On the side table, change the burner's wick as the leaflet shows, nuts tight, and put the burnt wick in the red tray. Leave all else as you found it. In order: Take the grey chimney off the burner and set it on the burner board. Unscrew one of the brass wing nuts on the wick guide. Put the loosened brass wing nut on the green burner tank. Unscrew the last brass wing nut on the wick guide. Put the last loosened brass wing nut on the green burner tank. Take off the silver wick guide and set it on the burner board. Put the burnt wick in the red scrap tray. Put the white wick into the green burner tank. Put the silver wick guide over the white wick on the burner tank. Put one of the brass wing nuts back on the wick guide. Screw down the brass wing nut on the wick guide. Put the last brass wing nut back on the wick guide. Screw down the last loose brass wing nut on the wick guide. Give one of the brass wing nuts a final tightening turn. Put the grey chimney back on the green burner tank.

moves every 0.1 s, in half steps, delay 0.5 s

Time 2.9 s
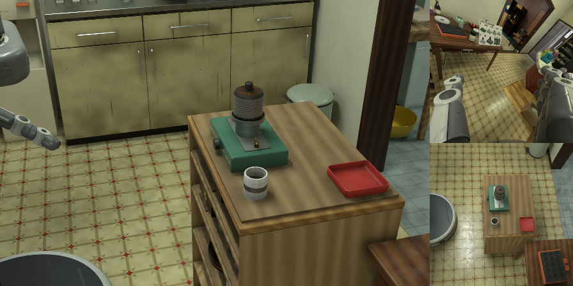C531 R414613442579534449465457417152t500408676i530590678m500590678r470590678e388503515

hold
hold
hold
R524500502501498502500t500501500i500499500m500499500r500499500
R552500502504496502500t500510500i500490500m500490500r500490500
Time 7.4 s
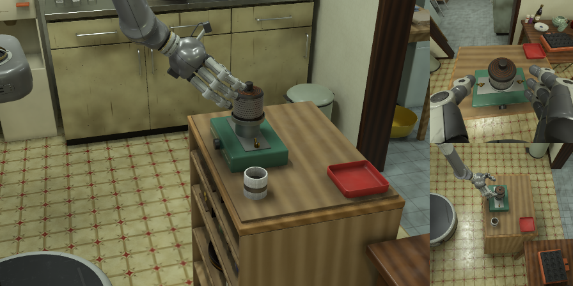C531 R506644576579561510513500401110t500432676i530565678m500565678r470565678e408513575

R534518501
R541530504501500502500
R536534505
R530530502
R521524501t500505500i500497500m500497500r500497500e524524514
R517520502t500513500i500489500m500489500r500489500e518520514
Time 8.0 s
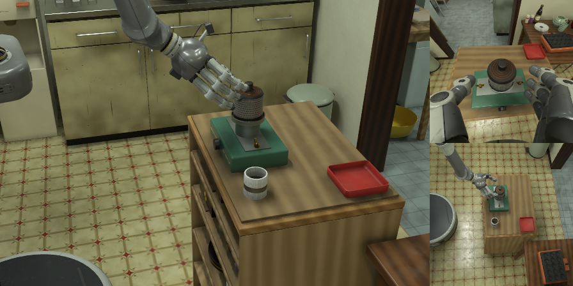C531 R510646576579561511513500401110t500432676i530565678m500565678r470565678e411516575

R512516503i500489500m500489500r500489500
R508508501i500489500m500489500r500489500
R502502499t500505500i500488500m500488500r500488500
Rt500503500i500489500m500489500r500489500
Rt500505500i500495500m500495500r500495500
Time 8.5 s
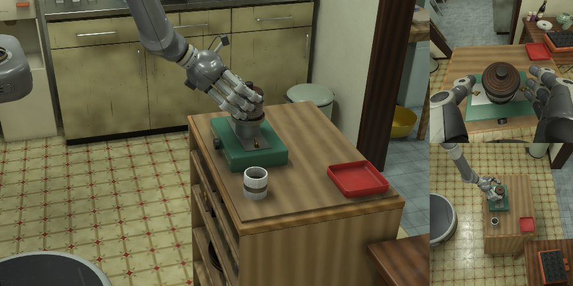C531 R517654577578562511513501401106t500434676i530564678m500564678r470564678e419522577

Rt500508500i500496500m500501500r500496500
Rt500504500m500498500
Rt500513499i500493499m500491499r500493499
Rt500522497i500488498m500484498r500487498
R500496500t500525496i500488498m500484498r500486498
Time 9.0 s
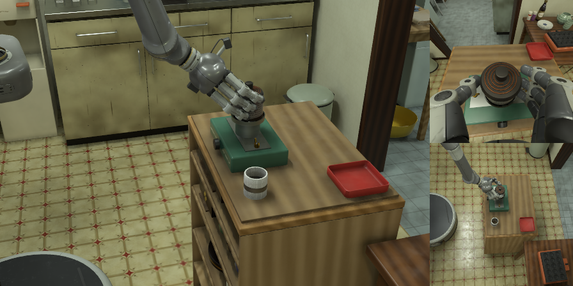C531 R518655577578561511513501401079t500445676i530546678m500547678r470546678e421524577

R500480500t500527495i500487498m500481497r500483497
R504462505t500524495i500489498m500482497r500484497
R518458526500496500500t500522496i500490499m500483498r500485498
R535466554500492500500t500520497i500492499m500484498r500487498
R548490574500492500500t500519497m500485498
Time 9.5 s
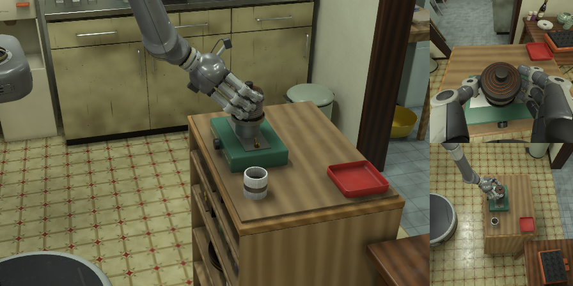C531 R519655577578561511513500401073t500450676i530541678m500547678r470544678e420524577

R553510581500492500500t500518497i500493499m500486498r500488498
R554522582500492500500
R553526581500492500500r500489498e531546539
R550530580500492500500e532552538
R551534579500492500500e533554533
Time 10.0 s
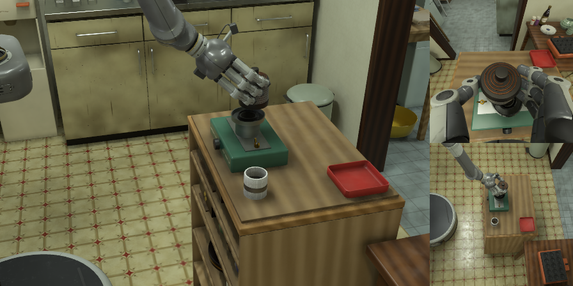C531 R525648587578561514518501402073t500450676i530540678m500546678r470544678e418522579

R550540578502490499500t500518498r500489499e535560529
R548544574502490499500i500494499
R547548573500492500500
R546550568502492499500
R538556559502492499500
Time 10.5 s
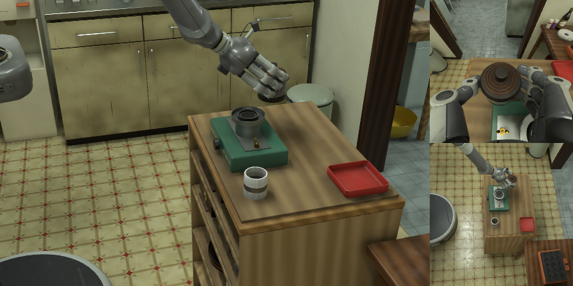C531 R540656610576562520525500403073t500449676i530540678m500546678r470543678e426535588

R529556543500492500500
R517548528
R507542509500498497500
R501532502
R499520498
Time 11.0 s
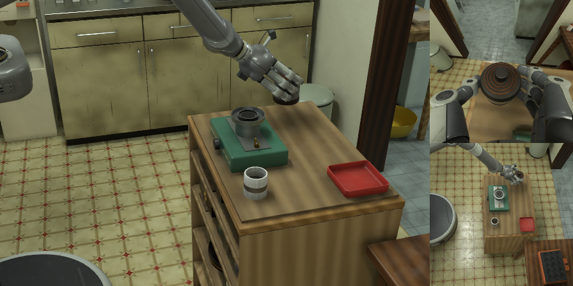C531 R552668627574562526532501405073t500449676i530540678m500546678r470543678e434550593

R499506498
hold
hold
hold
R500502500t500514499i500498501m500489499r500495500
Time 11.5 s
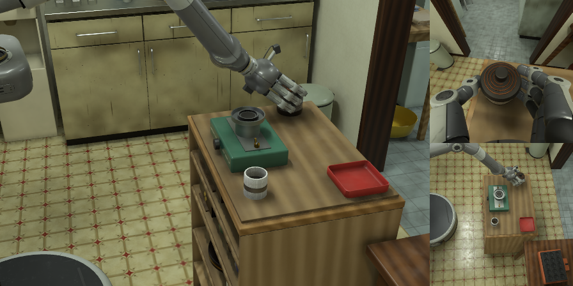C531 R555680633574561528535500406073t500449676i530540678m500546678r470543678e440565595

Rt500499504i500520503m500503503r500512503
Rt500479505i500554497m500520504r500550497
Rt500465502i500572485m500539501r500570485
Rt500463497i500554484m500534498
Rt500474495i500531484m500521496r500532484
Rt500487496i500517488m500511496r500518487
Rt500494498i500511491m500507498
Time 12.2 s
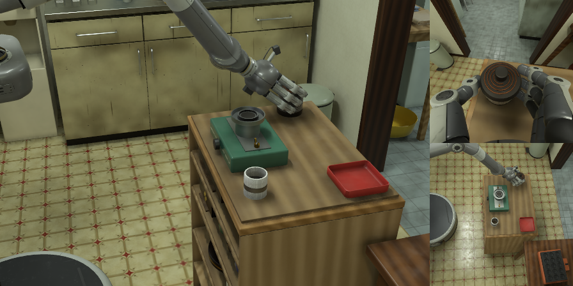C531 R555680633574561528535500406075t500449677i530544679m500547679r470546679e439565595

Rt500497499i500507494
R492490496
R478472492
R467456487500498500500
R461450485498498501500e475436491
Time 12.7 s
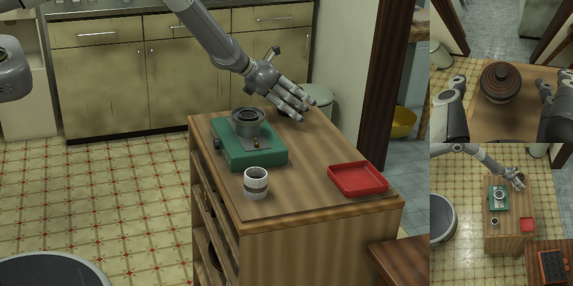C531 R555680633574561528535500406152t500410677i530620661m500588679r470621661e440565595

R464456483492492506500t500508500m500491500e480438480
R471464482484484512500t500512500m500488500
R476474476478478517500t500511500m500488500
R478480472475476517500t500509499m500489499
R479482470475476517500t500508500m500489500
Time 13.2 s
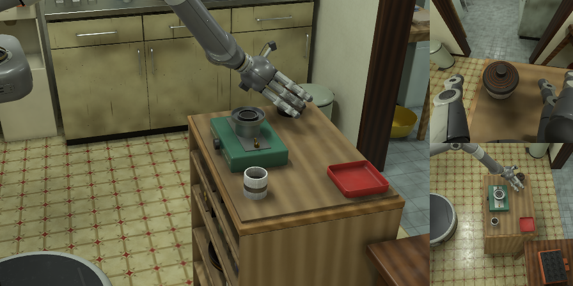C531 R551675631574561529536500407152t500407676i530624657m500591678r470624657e437558594

R479484470475476517500t500507500m500489500
R481484466475476517500t500507500m500488500
R481488466476474518500t500507499m500488500
R483490468476474518500t500507499m500488500
R481492466476476518500t500508499m500488500
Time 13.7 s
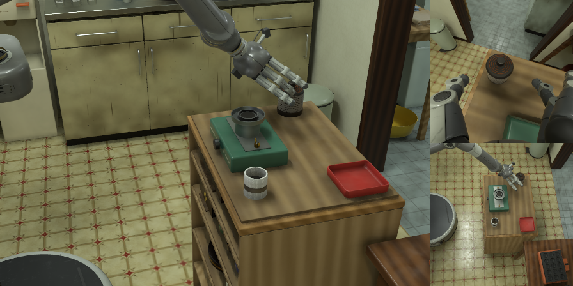C531 R543667625563572528549491413133t500420676i530624657m500576678r470624657e435544583

R480494468476476518500t500508500m500490500
R480494468475476517500t500509500m500495500
R481496466474476518500t500510500m500497500
R484498467474478518500t500510500m500498500
R484502467475478517500t500510500
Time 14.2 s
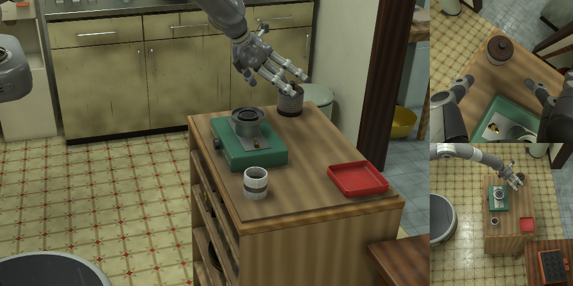C531 R536663615543588521571481432102t500431676i530624657m500557678r470624657e438542561

R481502466475476517500t500501500m500494500r500499500
R481504466475476517500t500509500i500495504m500482498r500496504
R483508468474478518500t500502500i500501500m500498500r500501500
R484512469474478518500t500511499i500497503m500490498r500497503
R485516474474476515500t500501500i500503498m500510501r500502498
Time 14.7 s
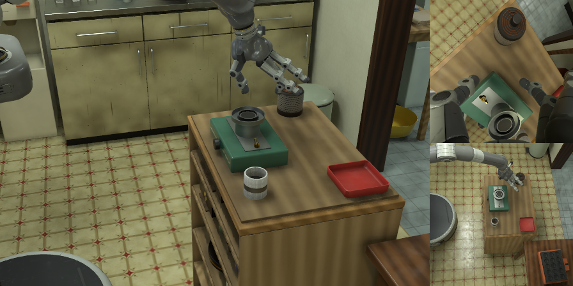C531 R531662606526596506587479455082t500443676i530624657m500549678r470624657e439544559

R487522477475478514500
R492522486481484512500
R498516494488490507500t500498500r500504496
R500506500r500504496
R499502498498500501500
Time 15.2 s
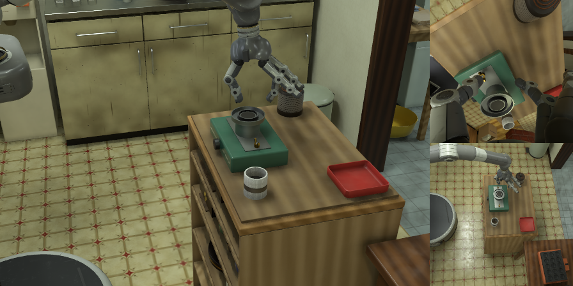C531 R526664597512599490596486477066t500450676i530623658m500540677r470623658e441548563

Rr500505496
R500500500
Rr500503497
hold
R500508500
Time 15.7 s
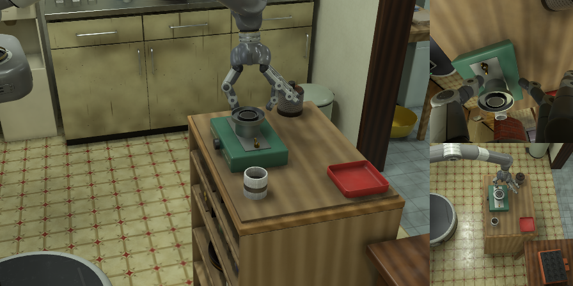C531 R524669594506597477599492492074t500450676i530624658m500547678r470621660e443553569

R500520497499500498500
R500526497e508516497
R502524499
R500518497
R500510500
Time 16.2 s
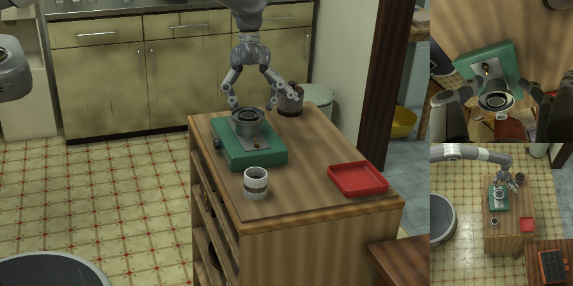C531 R524669594506597477599492492074t500450676i530624658m500547678r470625657e443553569

R503504498
R512502493
R518500491
R522500493
R523500497
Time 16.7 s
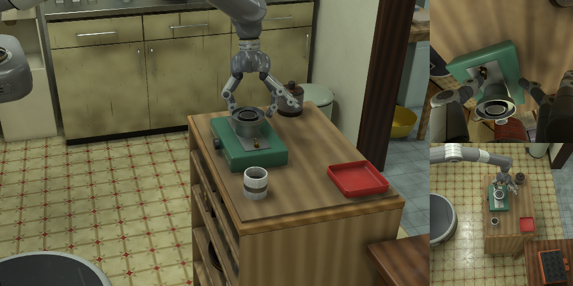C531 R524675593506597476599492492074t500450676i530624658m500547678r470625657e445557569

R524500504t500503500
R518498506
R509500505t500504500
R501490502
R497472500
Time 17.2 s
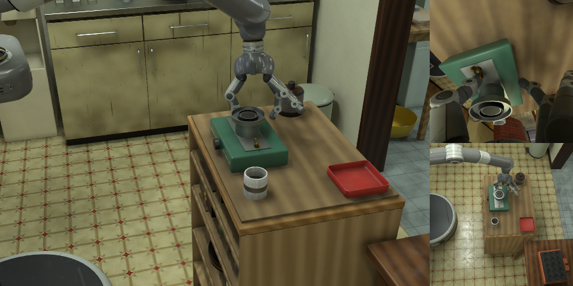C531 R528675591506597476599492492077t500448676i530624658m500547678r470625657e446561569

R486468518t500502500
R471480553t500499500
R472500562
R486522534
R498530504
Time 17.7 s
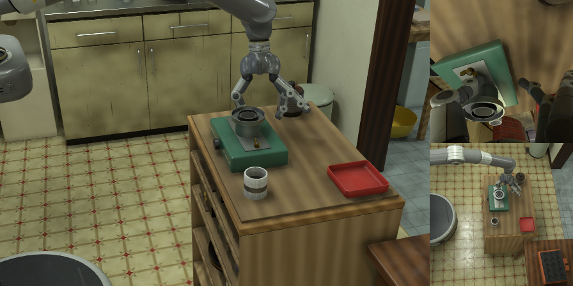C531 R531674592506597476599492492074t500450676i530624658m500547678r470625657e446563570

R502522496
R495510496
R485504491
R482500481e500482480
R486498475
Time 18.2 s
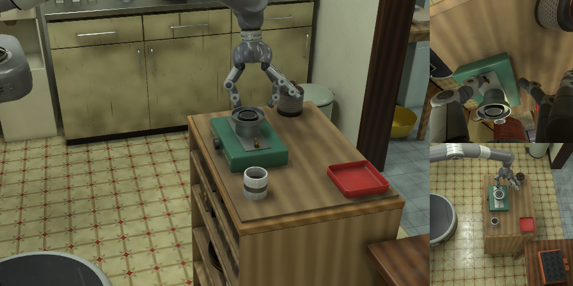C531 R526673602507597476599491492074t500450676i530624658m500547678r470625657e445560575

R492500473
R499500473
R508500471
R515500473
R522500480
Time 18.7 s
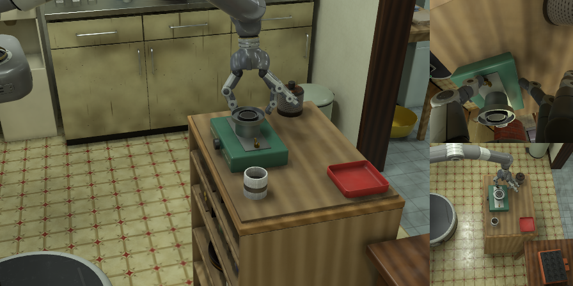C531 R523675599507597477599491492074t500450676i530624658m500547678r470625657e444558572

R527498486
R528498493
R528500503t500503500
R522500508
Rt500504500
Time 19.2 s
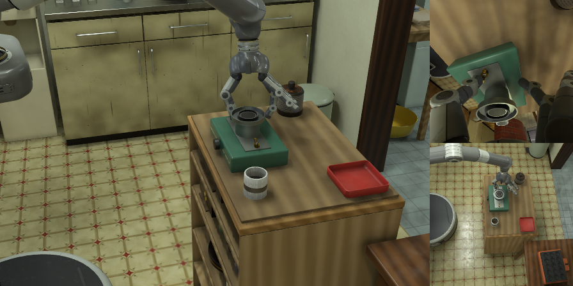C531 R524675593506597477599492492076t500448676i530624658m500547678r470625657e445557569

R500490503
R496472498
R488468517t500502500
R473480554t500500499
R472500562t500499500
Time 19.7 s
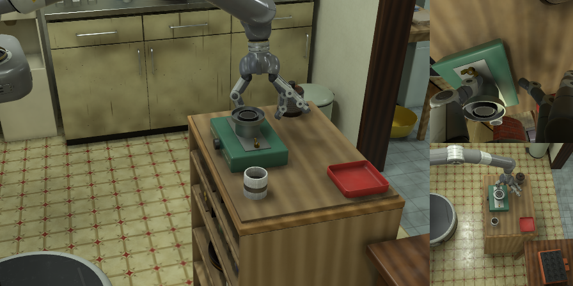C531 R531675592506597476599492492076t500448676i530624658m500547678r470625657e447563571

R483522534
R496530505
R502524496
R495512496e507506492
R485504491
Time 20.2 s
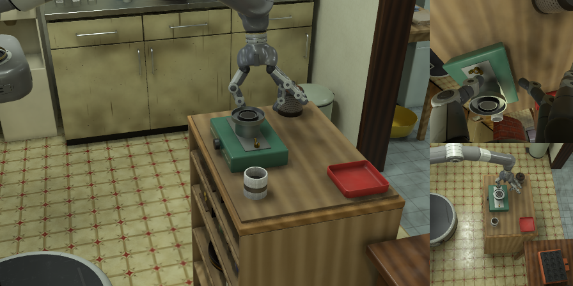C531 R528669597507597477599491492073t500451676i530624658m500547678r470625656e445558573

R482500481
R486498475
R492498473
R501498472t500499500
R508500471
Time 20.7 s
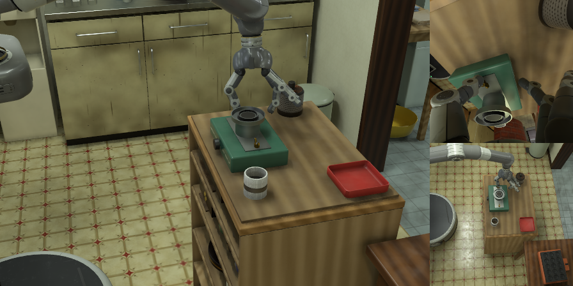C531 R525675601506597476599492492074t500450676i530624658m500547678r470625656e445560574

R516500475
R521500481
R525498486t500502500
R528498493
R528500503t500503500
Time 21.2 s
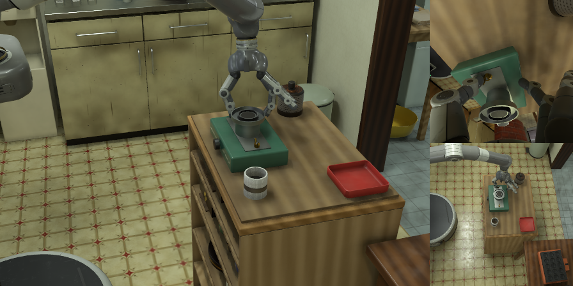C531 R523675595506597477599491492075t500449676i530624658m500547678r470625656e444556570

R522502508t500504500
hold
R501490502t500504500
R497472500
R486466518
